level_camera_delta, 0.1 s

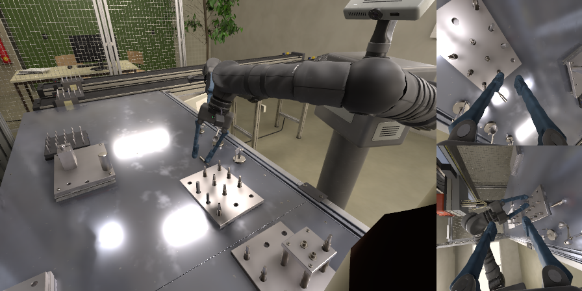R -26 269 782, -1 22 -98, -17 96 22, 63. L -52 390 593, -33 94 -10, -94 -31 17, 26. Camera 484, 0 51 86, 100 0 0

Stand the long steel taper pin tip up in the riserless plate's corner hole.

L500501520521486497500
